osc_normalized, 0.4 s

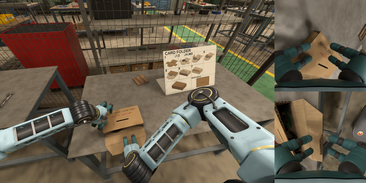R 322 -20 8, 54 4 -84, -84 -6 -55, 34, tips 19 -25 109, 19 25 110, -19 25 110, -19 -25 109. L 500 88 60, 45 -25 -86, 68 -53 51, 41, tips 19 29 113, 19 -29 113, -19 -28 113, -19 29 113. Base. Camera 131 -15 584, 70 -13 -70, -18 -98 0

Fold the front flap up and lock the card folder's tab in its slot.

[0.166, 0.010, 0.001, 0.000, 0.000, 0.000, 0.40, 0.000, 0.000, 0.000, 0.000, 0.000, 0.000, 0.000, 0.000, 0.000, 0.000, 0.000, 0.000, 0.000, 0.000, 0.000, 0.000, 0.000, 0.000, 0.26, 0.000, 0.000, 0.000, 0.000, 0.000, 0.000, 0.000, -0.008, 0.004, 0.000, 0.000, 0.000, 0.000, 0.000, 0.000]
